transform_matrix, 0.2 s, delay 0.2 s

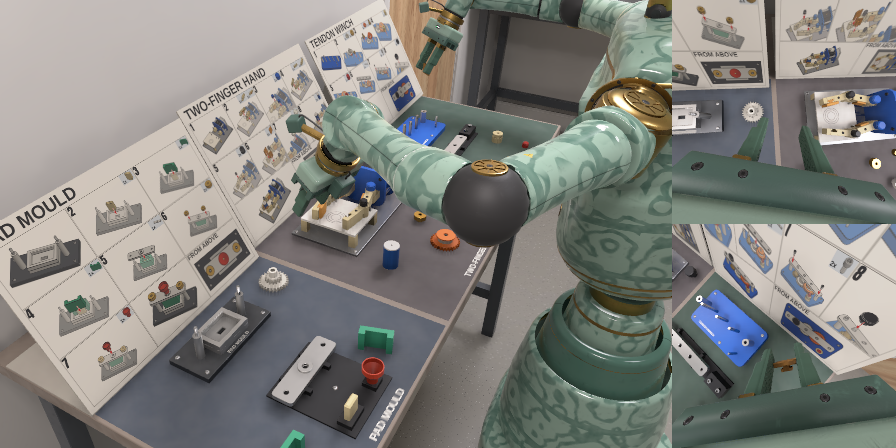R 626 -401 932, 30 40 -87, 80 -60 0, 29. L 530 356 960, 46 -13 -88, -27 -96 0, 44. Base. Camera 67 1092 1539, 40 -71 -58, -87 -49 0
right matrix: 0.527 0.797 0.296 0.626 0.692 -0.604 0.396 -0.401 0.494 -0.004 -0.869 0.932; gripper: 0.029
left matrix: 0.848 -0.268 0.457 0.530 -0.237 -0.963 -0.126 0.356 0.474 -0.002 -0.880 0.960; gripper: 0.044
base: 0.000 0.000 0.000

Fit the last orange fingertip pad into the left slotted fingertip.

right matrix: 0.527 0.797 0.296 0.626 0.692 -0.605 0.395 -0.401 0.493 -0.003 -0.870 0.931; gripper: 0.000
left matrix: 0.848 -0.268 0.458 0.530 -0.236 -0.964 -0.126 0.356 0.474 -0.002 -0.880 0.960
base: 0.000 0.044 0.000
